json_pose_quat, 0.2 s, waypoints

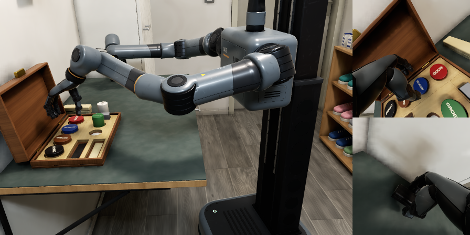R 522 -662 835, 0 0 -100, -27 -96 0, 54, tips 17 12 124, 27 82 125, 6 82 125, -16 82 121. L 719 -47 892, 0 0 -100, -96 28 0, 60, tips 17 -8 124, 27 -85 125, 6 -85 125, -16 -85 121. Base. Camera 535 991 1296, -18 -89 -41, -98 21 -4
{"right": {"position": [0.522, -0.662, 0.835], "rotation": [0.001, 0.991, -0.135, -0.001], "gripper": 0.054, "thumb": [0.017, 0.012, 0.124], "index": [0.027, 0.082, 0.125], "middle": [0.006, 0.082, 0.125], "ring": [-0.016, 0.082, 0.121]}, "left": {"position": [0.719, -0.047, 0.892], "rotation": [0.001, 0.599, -0.801, 0.000], "gripper": 0.060, "thumb": [0.017, -0.008, 0.124], "index": [0.027, -0.085, 0.125], "middle": [0.006, -0.085, 0.125], "ring": [-0.016, -0.085, 0.121]}, "base": [0.000, 0.000, 0.000]}

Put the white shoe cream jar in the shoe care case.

{"right": {"index": [0.027, 0.081, 0.125], "middle": [0.006, 0.081, 0.124]}, "left": {"position": [0.704, -0.066, 0.893], "rotation": [0.001, 0.591, -0.806, 0.000], "gripper": 0.055, "thumb": [0.017, -0.009, 0.124], "index": [0.027, -0.084, 0.125], "middle": [0.006, -0.084, 0.125], "ring": [-0.016, -0.083, 0.121]}}
